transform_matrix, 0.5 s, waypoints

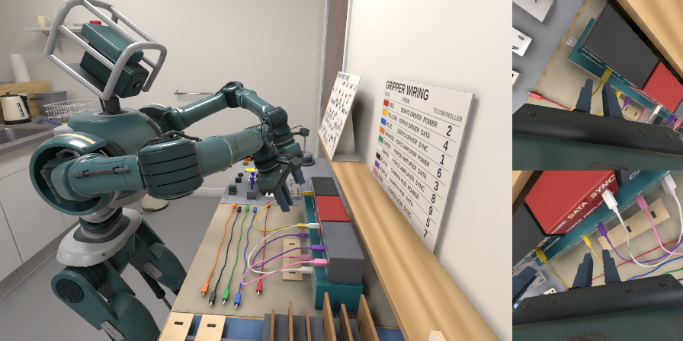R 508 -53 132, 36 12 -92, -33 -91 -25, 18. L 550 98 142, 38 -14 -91, 32 -91 28, 18. Base. Camera 492 -765 506, -9 93 -36, 100 9 -1
right matrix: 0.871 -0.332 0.363 0.508 -0.397 -0.910 0.121 -0.053 0.290 -0.250 -0.924 0.132; gripper: 0.018
left matrix: 0.866 0.322 0.382 0.550 0.399 -0.906 -0.142 0.098 0.300 0.276 -0.913 0.142; gripper: 0.018
base: 0.000 0.000 0.000

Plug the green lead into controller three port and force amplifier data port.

right matrix: 0.557 -0.787 0.266 0.437 -0.785 -0.603 -0.143 -0.162 0.273 -0.129 -0.953 0.136
left matrix: 0.556 0.777 0.295 0.461 0.774 -0.613 0.157 0.122 0.303 0.141 -0.943 0.137
